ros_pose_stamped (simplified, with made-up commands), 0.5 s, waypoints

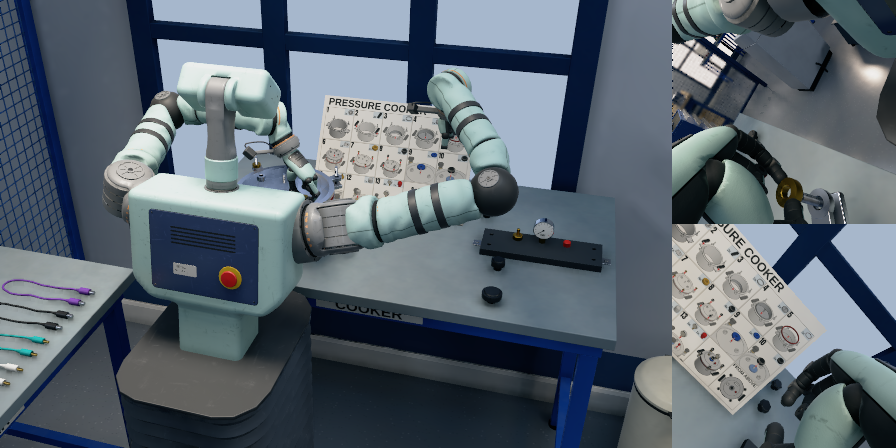R 463 -379 1142, 0 0 -100, 100 -1 0, 9, tips 14 24 91, 15 55 92, 6 36 62. L 297 -89 1044, 7 -2 -100, 34 94 1, 9, tips 14 -24 91, 15 -53 92, 5 -37 53. Base. Camera -1162 -621 1924, 81 26 -52, 29 -96 -1
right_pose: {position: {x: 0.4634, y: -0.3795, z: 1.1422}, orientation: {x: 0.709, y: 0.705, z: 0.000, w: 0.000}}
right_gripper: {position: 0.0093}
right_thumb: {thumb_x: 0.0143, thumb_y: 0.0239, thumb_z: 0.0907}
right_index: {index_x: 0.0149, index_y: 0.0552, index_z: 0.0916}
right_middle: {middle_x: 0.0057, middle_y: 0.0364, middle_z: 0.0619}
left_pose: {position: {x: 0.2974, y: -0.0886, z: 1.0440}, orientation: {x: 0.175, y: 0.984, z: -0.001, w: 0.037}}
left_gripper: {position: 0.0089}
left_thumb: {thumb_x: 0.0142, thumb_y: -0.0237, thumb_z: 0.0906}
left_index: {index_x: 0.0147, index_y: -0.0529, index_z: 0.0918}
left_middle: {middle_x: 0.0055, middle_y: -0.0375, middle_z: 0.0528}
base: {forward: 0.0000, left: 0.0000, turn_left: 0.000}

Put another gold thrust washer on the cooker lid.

right_pose: {position: {x: 0.4633, y: -0.3783, z: 1.1427}, orientation: {x: 0.709, y: 0.705, z: 0.000, w: 0.001}}
right_gripper: {position: 0.0095}
right_thumb: {thumb_x: 0.0144, thumb_y: 0.0242, thumb_z: 0.0910}
right_index: {index_x: 0.0143, index_y: 0.0559, index_z: 0.0918}
right_middle: {middle_x: 0.0057, middle_y: 0.0364, middle_z: 0.0620}
left_pose: {position: {x: 0.2980, y: -0.0915, z: 1.0428}, orientation: {x: 0.173, y: 0.984, z: -0.005, w: 0.040}}
left_gripper: {position: 0.0000}
left_thumb: {thumb_x: 0.0146, thumb_y: -0.0294, thumb_z: 0.0882}
left_index: {index_x: 0.0157, index_y: -0.0465, index_z: 0.0890}
base: {forward: 0.0000, left: 0.0001, turn_left: 0.000}
